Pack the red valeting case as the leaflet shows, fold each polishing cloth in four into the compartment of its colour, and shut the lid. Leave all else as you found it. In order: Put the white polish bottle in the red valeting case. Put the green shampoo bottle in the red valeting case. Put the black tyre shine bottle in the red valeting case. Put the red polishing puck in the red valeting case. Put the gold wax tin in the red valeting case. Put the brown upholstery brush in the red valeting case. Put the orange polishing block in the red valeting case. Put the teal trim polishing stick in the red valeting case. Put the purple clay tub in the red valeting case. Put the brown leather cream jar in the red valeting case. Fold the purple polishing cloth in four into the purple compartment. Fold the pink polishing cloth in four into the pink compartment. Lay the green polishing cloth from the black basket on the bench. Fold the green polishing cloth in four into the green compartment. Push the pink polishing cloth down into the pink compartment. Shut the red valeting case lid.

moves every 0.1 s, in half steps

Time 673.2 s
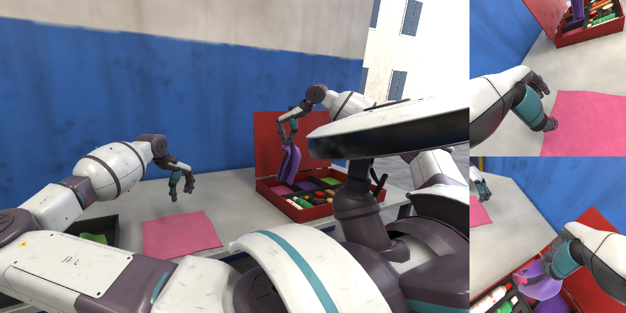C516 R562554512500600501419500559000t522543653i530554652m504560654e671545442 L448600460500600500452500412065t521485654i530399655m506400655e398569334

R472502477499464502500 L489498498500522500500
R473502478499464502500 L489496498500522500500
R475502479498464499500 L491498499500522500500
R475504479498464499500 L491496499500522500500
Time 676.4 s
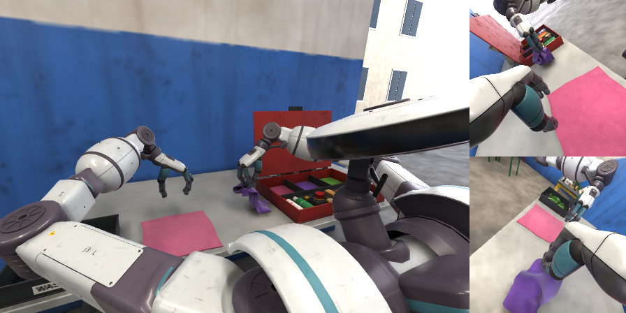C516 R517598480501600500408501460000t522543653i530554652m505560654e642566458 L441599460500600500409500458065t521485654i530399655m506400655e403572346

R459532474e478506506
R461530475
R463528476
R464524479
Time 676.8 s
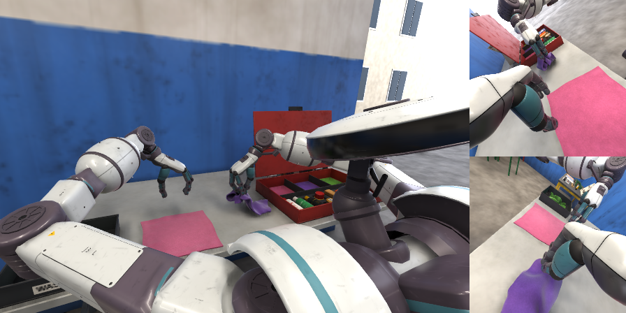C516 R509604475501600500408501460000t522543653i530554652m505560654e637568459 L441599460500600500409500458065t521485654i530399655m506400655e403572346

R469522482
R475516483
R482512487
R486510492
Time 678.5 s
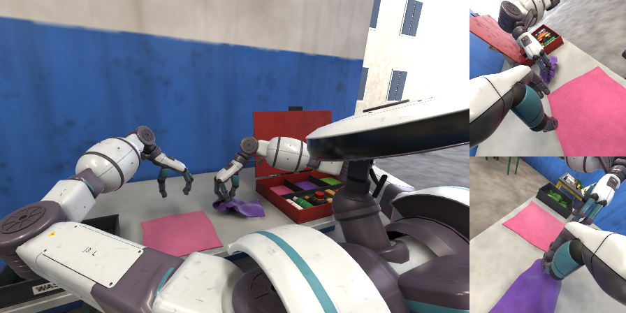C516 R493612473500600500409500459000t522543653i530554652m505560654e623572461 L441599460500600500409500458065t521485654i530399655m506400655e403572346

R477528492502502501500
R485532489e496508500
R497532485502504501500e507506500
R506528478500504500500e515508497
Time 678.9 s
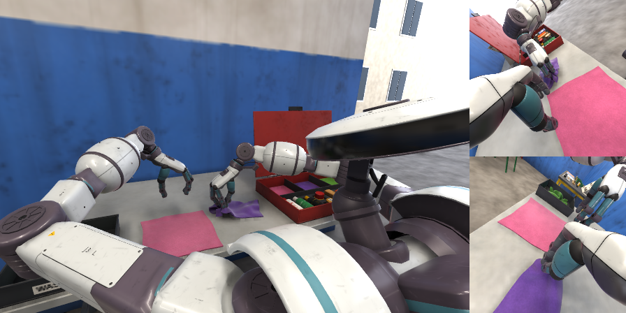C516 R489618471500600500408501460000t522543653i530554652m505560654e621573461 L441599460500600500409500458065t521485654i530399655m506400655e403572346

R511526476500506500500e523510497
R511522476499506502500e523508497
R510522478499506502500
R507516483500506500500
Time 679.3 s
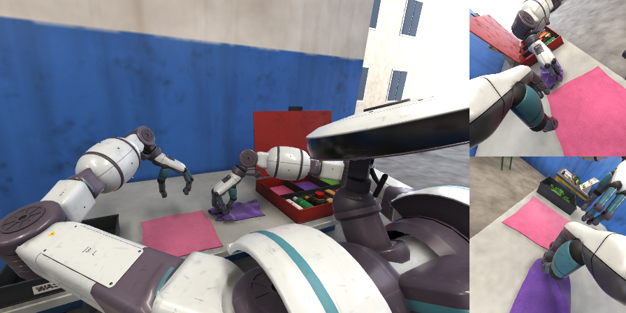C516 R491624465500600500406500465000t522543653i530554652m505560654e625575461 L441599460500600500409500458065t521485654i530399655m506400655e403572346

R505512487500504500500
R505508491500502500500
R503504495500502500500
hold
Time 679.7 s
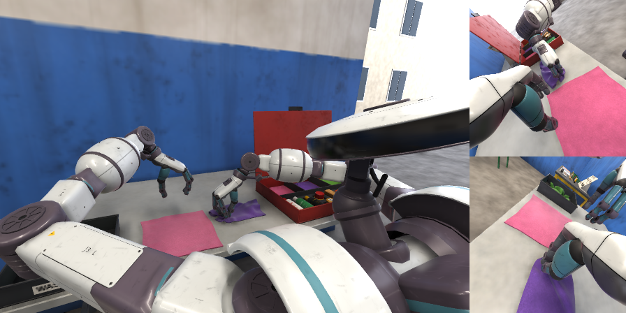C516 R492625463500600501406500467000t522543653i530554652m505560654e627576460 L441599460500600500409500458065t521485654i530399655m506400655e403572346

hold
hold
Rt502520493i499494497m502496497
Rt500504498i500511502m501512500
Rt499484501i500534504m500529501
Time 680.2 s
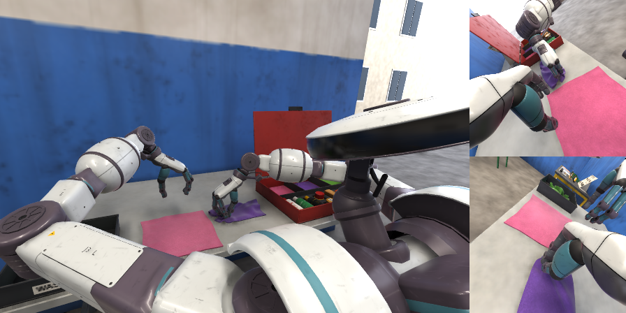C516 R492625463500600501405500467000t521543652i530558653m506566654e627576460 L441599460500600500409500458065t521485654i530399655m506400655e403572346

Rt499476502i500538503m500533501
Rt500474501i499533500m501526499
Rt500487500i499517499m501513499
Ri499506499m500504499
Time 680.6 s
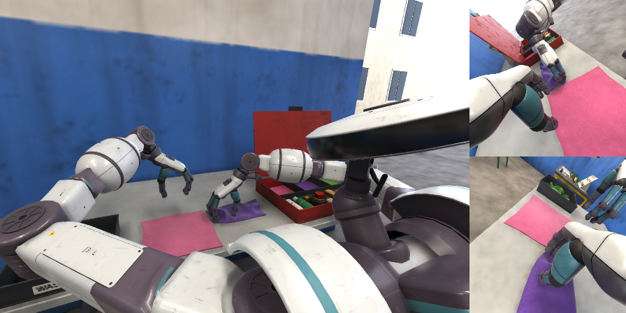C516 R492625463500600501405500467057t521519653i530596654m506597654e627576460 L441599460500600500409500458065t521485654i530399655m506400655e403572346

Ri500502500
Rt500501500
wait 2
R498500499
R498498499
R498496499
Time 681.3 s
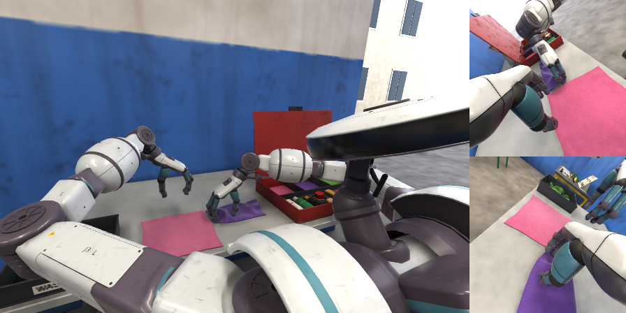C516 R492625463500600501405500467056t521520653i530596654m506597654e627576460 L441599460500600500409500458065t521485654i530399655m506400655e403572346

R498492499
R497486498
R502474501500498500500
R513456505500494500500
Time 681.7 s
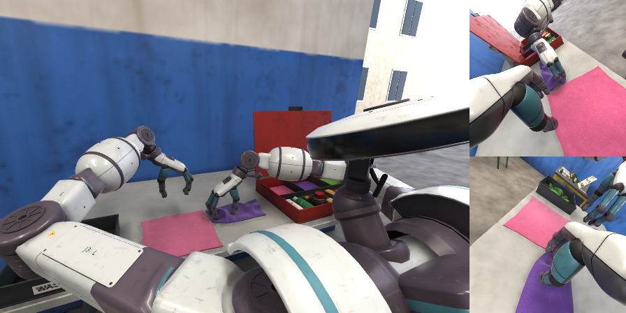C516 R492623463500600501406500467056t521520653i530596654m506597654e627575461 L441599460500600500409500458065t521485654i530399655m506400655e403572346

R533440510500492500500e523474497
R556434516500492500500e540470495
R573440521498494499500e556476491
R585454525498494499500e564486486
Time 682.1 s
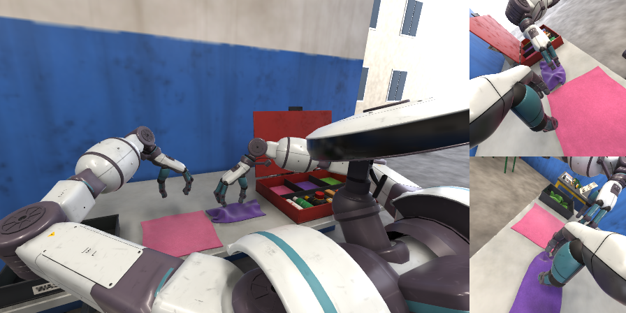C516 R502610466500600501408500462056t521520653i530596654m506597654e635570459 L441599460500600500409500458065t521485654i530399655m506400655e403572346

R585466528e565490484
R582478526e563496483
R570490522499498497500e553500484
R554492519e537498487
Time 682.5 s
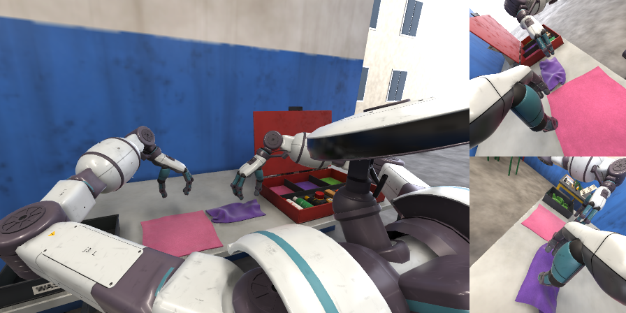C516 R519604471499600501408500460056t521520653i530596654m506597654e648568456 L441598460500600500409500458065t521485654i530399655m506400655e403572346

R532500512e523500492
R513500505
hold
hold
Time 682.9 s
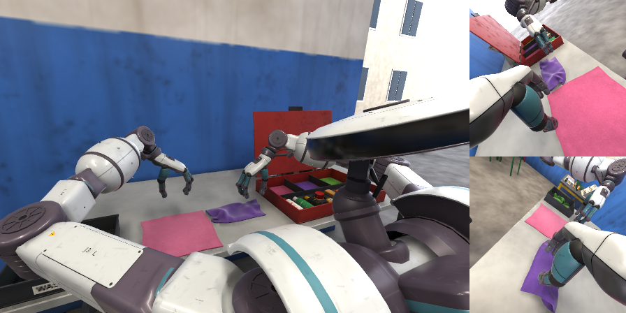C516 R523604473500600500409500460056t521520653i530596654m506597654e651568455 L441599460500600500409500458065t521485654i530399655m506400655e403572346

hold
hold
R502500501500504500500t500504500i500497500m500497500 L506500501500494500500t500496500i500503500m500504500
R503500502500512500500t500503500i500499500m501500500 L513502501500488500500t500495500i500505500m500505500
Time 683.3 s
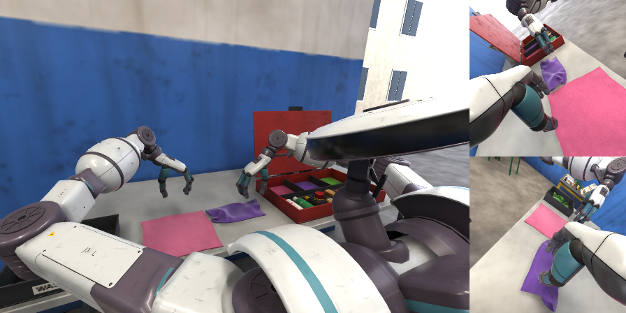C516 R524604473500600500408501462054t521521653i530595654m506596654e651568455 L442599460500600500410500456062t521484654i530401655m506401655e403572346

R506500506499520502500t501510499i500494500m500497500 L522502501500480500500i500505500m500505500
R506502506499526502500t500502500i500498500 L530502501500474500500t500496500i500505500m500505500e492494482
R508504507500530500500t500503500i500497500m500499500 L533502503500470500500t500496500i500504500e491492479
R507504508502534501500t499497500i500501500m500498500 L536504502501466498500t500496500e492494477
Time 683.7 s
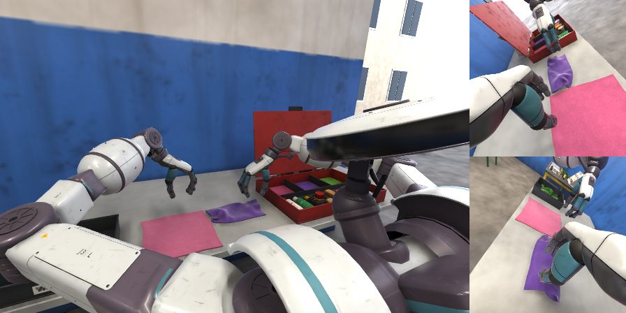C516 R525604475500600500402500481047t522526653i530592654m506594654e656568453 L448599461500600499421500439051t521479654i530407655m506407655e401571343

R507506508501536503500i500501500 L537508503501466498500t500497499i500503499m500502499e492496477
R507506508501536503500i500501500 L537508503503464499500t500499500i500501500m500501500e492494482
R507510508500534500500 L539512504501464498500t500499500e493496484
R505508507500534500500i500499500 L539510504501466498500
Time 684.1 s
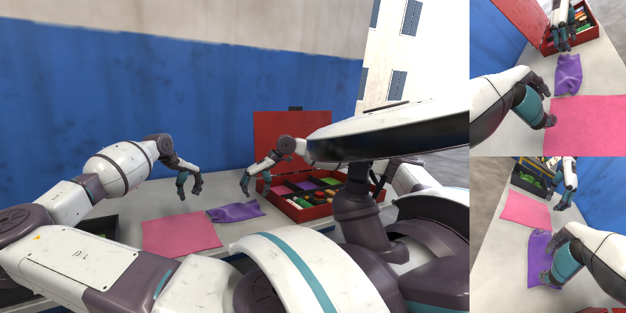C516 R526606477500600500400500507048t521524653i530593654m506592654e661566451 L457601462501600500439500420048t521477653i530408655m506408655e400570339

R506506510501536503500e520486489 L537510503503466499500
R507510508501536503500 L537512500502464501500
R505508507502534501500 L538510501502464501500
R505512507500534500500 L537514503501466498500
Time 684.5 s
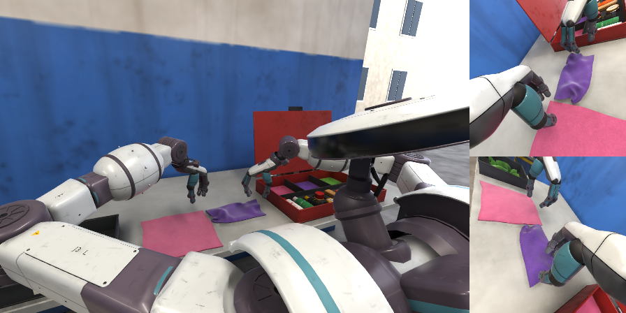C516 R527607478499600500404499530048t521524653i530592654m506592654e664564449 L464603462501600500459501409048t521476653i530408655m506408655e400567339

R504512509500536500500 L536514505501466498500
R504512509500536500500 L537514503500464500500
R503512506502534501500e503494499 L539514504502464501500
R505514507502534501500 L537518503502466501500e510494527
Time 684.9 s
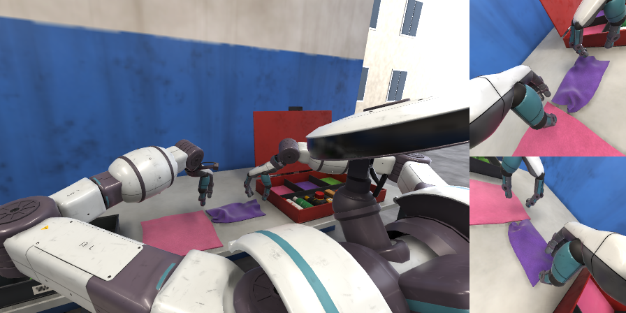C516 R528610480498600500415499553048t521524653i530592654m506592654e665564449 L471606463501600501484501401048t521476653i530408655m506408655e401567342

R505518507500536500500 L536522502500466500500
R503520506500536500500 L536520505500464500500
R503522506500532500500 L535522504500466500500
R501520505502530501500 L533520503500470500500
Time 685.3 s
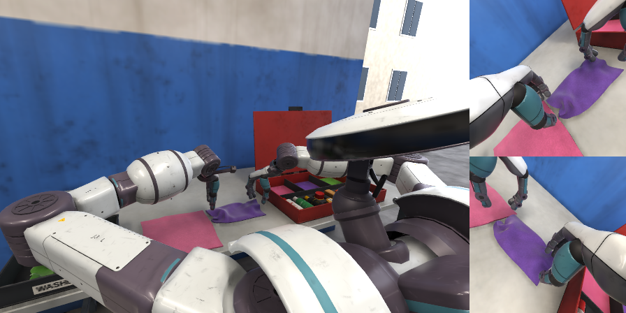C516 R529614482498600500434498575048t521524653i530592654m506592654e663565449 L480611464501600501512501401048t521476653i530408655m506408655e404567349

R500516504503526499500 L527518502500474500500
R500512504501522498500 L523516504500478500500
R501510503500516500500 L517514503500484500500
R501508503500510500500e494496503 L513510501499490502500e509496517
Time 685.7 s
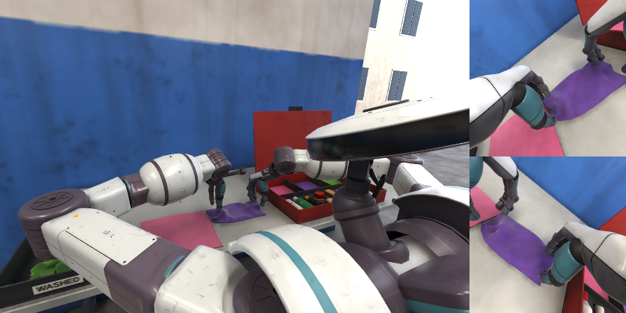C516 R529617482497600501446498584048t521524653i530592654m506592654e661566451 L484614464502600502527501404048t521476653i530408655m506408655e407569356

R500504500500506500500 Le505492507
L503500499500498500500
L500500500
R500502500
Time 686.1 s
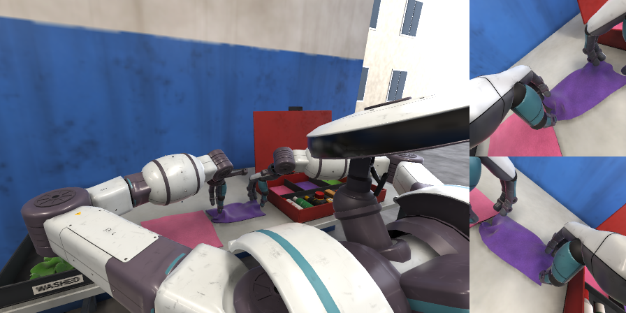C516 R529617482498600501447498585048t521524653i530592654m506592654e661565451 L485615464502600502528501404048t521476653i530408655m506408655e408568357

hold
hold
hold
R502502501504500500500t500501500i500499500m500499500 L501506498502500501500
R503504502508500502500t500503500i500498500m500499500 L502512497503500502500
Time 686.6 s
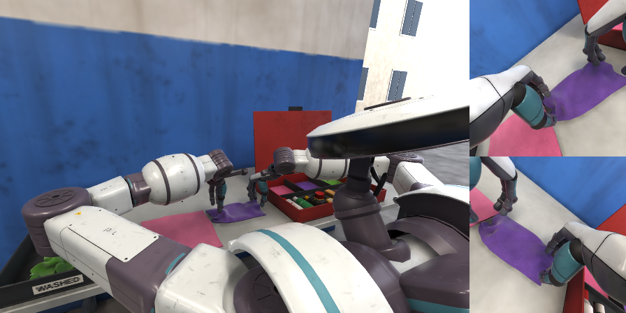C516 R529617483497600502447497585048t521524653i530592654m506592654e661565451 L485615464501600502528502404048t521476653i530408655m506408655e408568356

R504512500511500504500t500501500i500499500 L503522495504500505500
R505516499516500504500t500502500i500499500 L501526494504500505500
R505522499518500505500t500499500i500501500 L503532495506500506500
R503524499519500506500 L503536495507500504500
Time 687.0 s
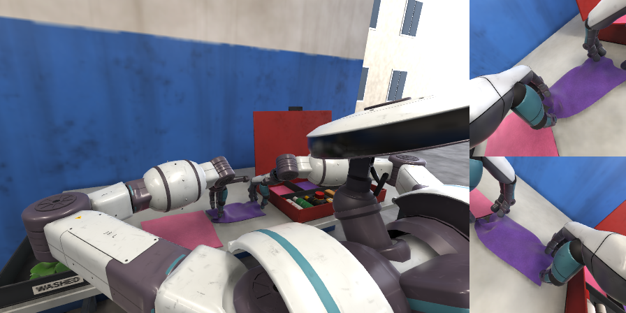C516 R530620483494599512447487584045t521525653i530590654m506591654e664568449 L485620463498600506528506404048t521476653i530408655m506408655e408571356

R501528498 L503534495e499514497
R501524498 L501530498502500501500e498508499
R500518500 L501522498
R500514500 L501518498
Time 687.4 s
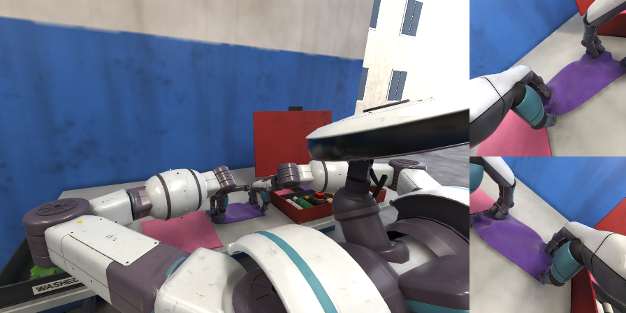C516 R530625483493598517448481583046t521524653i530591654m506591654e665572449 L486627463497600508528508404048t521476653i530408655m506408655e407574356

hold
L498504499
hold
hold
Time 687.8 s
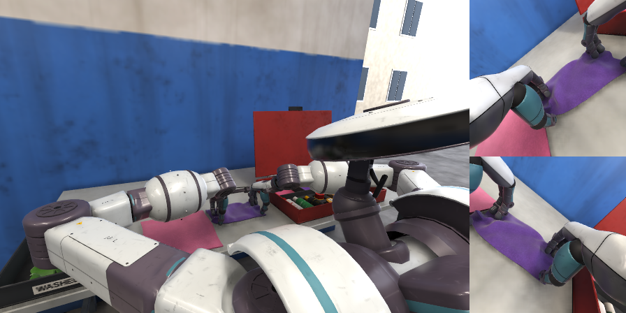C516 R530626483493598517448481583046t521524653i530591654m506591654e665572449 L485627462497600508528508404048t521476653i530408655m506408655e407574355

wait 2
R500502500 L500504500
R500506500 L500506500
R500508500 L500506500i500500499
R499508502
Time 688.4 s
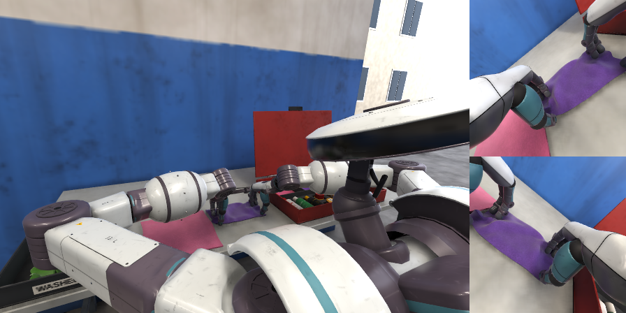C516 R530627483493598517448481583046t521525653i530591654m506591654e665573449 L485628462497600508528509404048t521476653i530408655m506408655e407575355

R499508502 L500504500
R500506500
R502504501
R501504503502500501500t501500501
Li500501501
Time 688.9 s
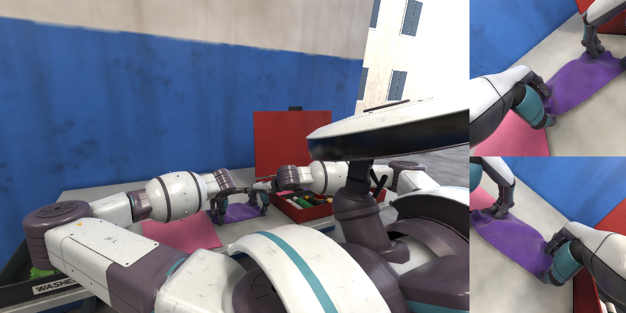C516 R530627483492598518448481583046t521525653i530591654m506591654e665573449 L486628462497600508528509404048t521476653i530407654m506408655e407575355

R500504500
hold
L499504502
hold
Rt501499500
hold
Rt500504499i500497500m500497500 Lt500496500i500504500m500504500
R498504503t500505500i500496500m500496501 Lt500495500i500506500m500505500
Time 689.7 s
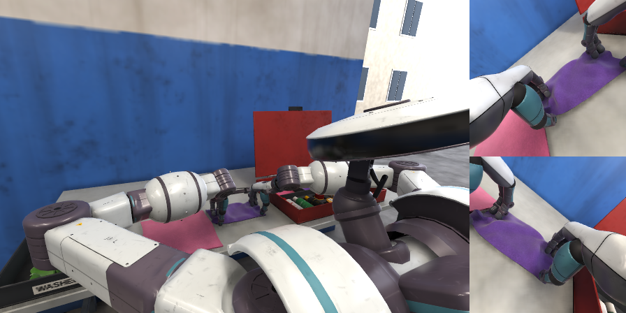C516 R530627483492598518448481583045t521526653i530591654m506591654e665573449 L486628462497600508528509404047t521476653i530408655m506409655e407575355

R497504505i500496500 Lt500495500m500505500
R496504507t500503500i500496500m500496500 Lt500495500i500506500m500505500
R497502505t500504500i500496500m500494500 Lt500495500i500506500m500505500
R497502505t500504500i500496500 L500502500t500495500i500507500m500505500
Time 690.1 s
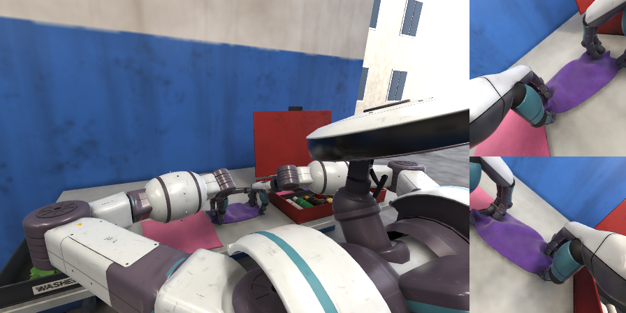C516 R530627484492598518448481583034t521531653i530586654m506585655e664573449 L485628463497600508528509404035t522470654i530413655m506415655e407575355

R496504507i500496500m500495500 Lt500495500i500507500m500506500
R496502507t500504500i500496500m500494500 L500504500t500495500i500507500m500505500
R497502505t500504500i500496500 Lt500495500i500508500m500506500
R497502505t500504500i500496500m500495500 Lt500495500i500508500m500506500
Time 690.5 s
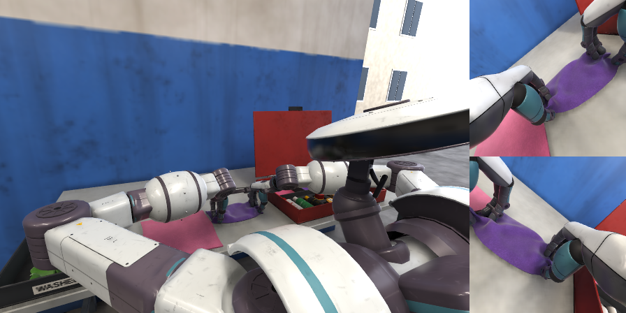C516 R529627485492598518448481583024t521535653i530581654m506579655e663573449 L485628463497600508528509404022t522464654i530420656m506422655e407575355

Rt500504500i500496500m500494500 Lt500495500i500509499m500506500
Rt500504500i500496500m500494500 Lt499495500i500509499m500506500
R500504500t500505500i500496500m500494500 L500504500t499495500i500509499m500506500
Rt500505500i500495500m500494499 Lt500494500m500506500
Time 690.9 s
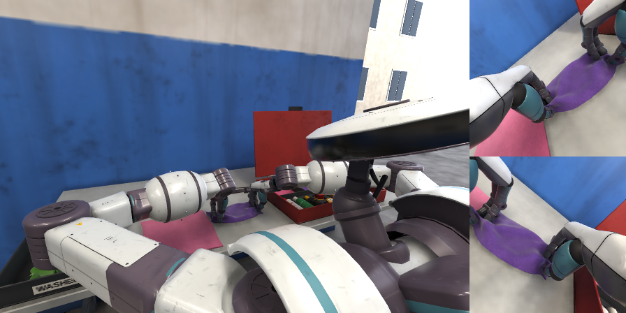C516 R529627485492598518448480583015t521540653i529576654m506573655e663574449 L485628463497600508528509404009t521459654i530429655m506429655e407575355

Rt500505500i500495500m500494499 Lt500494499i500507499m500506499
Rt500505500i500495500m500494500 L500504500t500493499i500503499m500506499
Rt500505500i500495500m500495500 Lt500497499m500507499
Rt500505500i500495500m500495500
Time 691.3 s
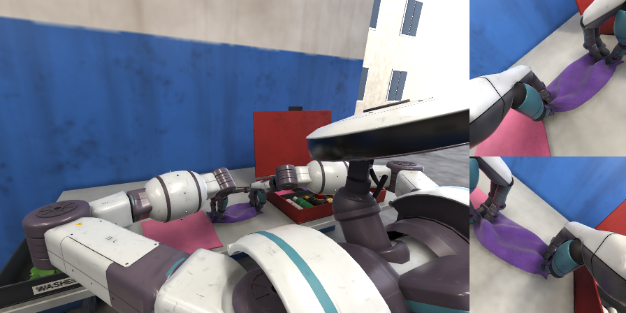C516 R529627485492598518448480583004t521545654i529571655m506567655e663574449 L485627463497600508528509404004t522457654i530430656m506434656e407575355

Rt500506500i500494500m500493500 L500504500t500494498i500506498m500502498
Rt500507499i500493499m500494499 Lt500488497i499509498m500502498
Rt500504499i500492499m500497498 Lt501482495i499512496m501504497
Rt500506498i500494499m500496498 Lt501482494i499513495
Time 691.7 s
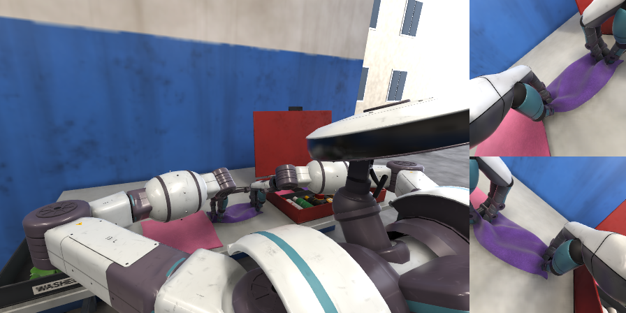C516 R529627485492598518448480583000t522545655i529568656m505565656e663574449 L486627463497600508528509404003t522456654i530432656m505434655e407575355

Rt501515496i500492497m501493497 Lm501506497
Rt502525492i500486494m501490496
Rt503532487i499482491m501488494 Lt501483495i500512496
hold
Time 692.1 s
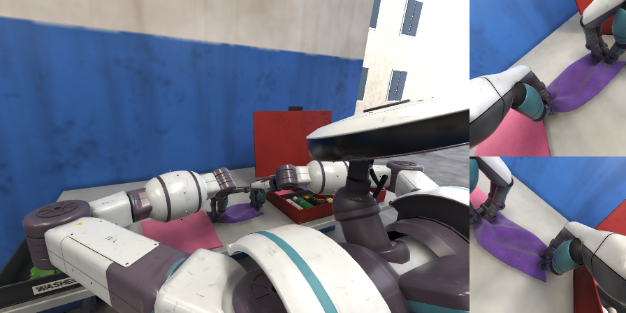C516 R529627485492598518448480583000t522547654i530567655m505563656e663574449 L486627463497600508528509404002t522456654i530432655m506434655e407575355

hold
Rt503529488
hold
R501504503 L500502500
R501502503 L500500500
R502500501 L500498500
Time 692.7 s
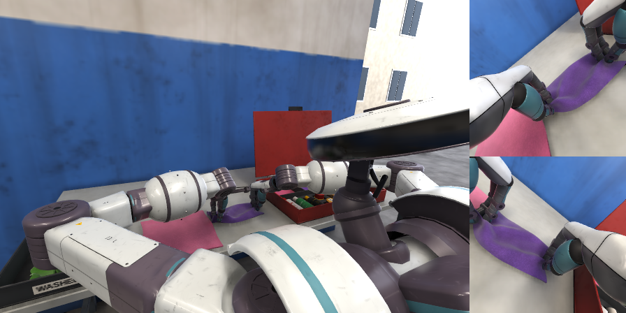C516 R529627485492598518448480583000t521548654i527567655m504563655e663573449 L485627462497600508528509404002t522456654i531432656m506434655e407575355

R502496501 L499496502
R502492501 L501492503
R501488503 L501488503
R501484503 L499482502
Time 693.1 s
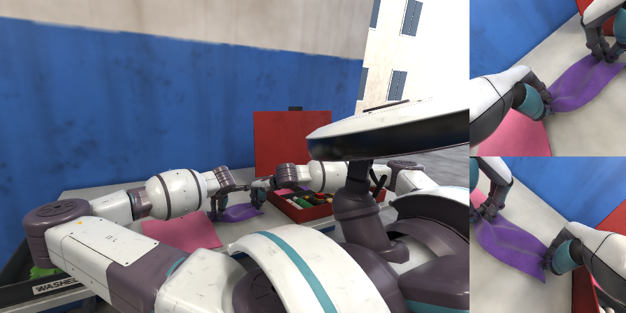C516 R529625486492598518448481583000t521548654i527568655m504562655e664573449 L485626463497600508528508404002t522456654i531432656m506434655e408574356

R502478501 L496476502
R502470501 L496468502
R502464501 L498462503e501476503
R502460504e501476498 L498458503e501472503
